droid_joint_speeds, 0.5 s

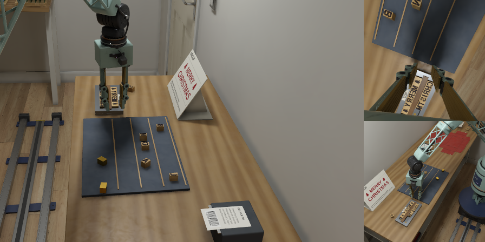R joints -8 41 93 1 45 134, 855 123 68, 2 1 -100, -81 59 -1, 46. Torso joints 6. Base. Camera -247 -744 820, 77 40 -51, 50 -86 7

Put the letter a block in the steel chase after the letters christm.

[0.30, -0.22, 0.49, 0.01, -0.27, -0.74, 0.74, 0.000, 0.000, 0.000, 0.000]
